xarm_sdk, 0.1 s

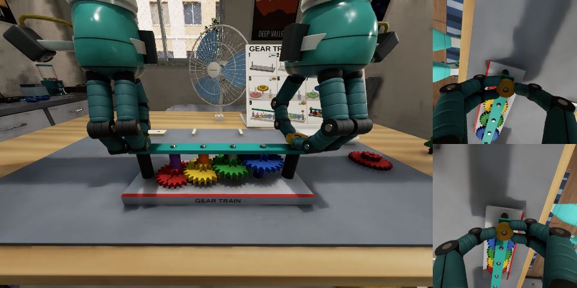R 378 -114 80, 0 0 -100, -98 -19 0, 19, tips 0 -21 129, 12 14 130, -12 16 130. L 377 111 79, 0 0 -100, 97 23 0, 18, tips 0 21 130, 12 -14 131, -12 -14 130. Base. Head 0 26. Camera 192 0 169, 90 0 -44, 0 -100 0
right.set_servo_cartesian([378.0, -114.4, 80.4, -179.9, 0.1, -79.1])
right.set_gripper_position(128)
right.move_thumb(0.0, -20.9, 129.4)
right.move_index(11.5, 14.4, 130.3)
right.move_middle(-11.5, 16.0, 130.3)
left.set_servo_cartesian([377.4, 110.8, 78.7, 179.9, -0.2, 103.1])
left.set_gripper_position(124)
left.move_thumb(0.0, 21.4, 129.6)
left.move_index(11.5, -13.7, 130.5)
left.move_middle(-11.5, -14.5, 130.3)
base.move(0.0, 0.0, 0.0)
head.move(0.1, 25.9)

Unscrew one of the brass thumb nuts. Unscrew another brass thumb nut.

right.set_servo_cartesian([376.7, -114.2, 80.3, -179.9, 0.1, -49.6])
right.set_gripper_position(27)
right.move_thumb(0.0, -12.9, 126.1)
right.move_index(11.5, 9.0, 127.4)
right.move_middle(-11.5, 9.8, 127.4)
left.set_servo_cartesian([376.4, 108.8, 78.7, 179.9, -0.2, 132.6])
left.set_gripper_position(24)
left.move_thumb(0.0, 13.2, 126.3)
left.move_index(11.5, -7.4, 127.6)
left.move_middle(-11.5, -7.5, 126.9)
base.move(0.0, -0.1, 0.0)
head.move(0.2, 25.8)
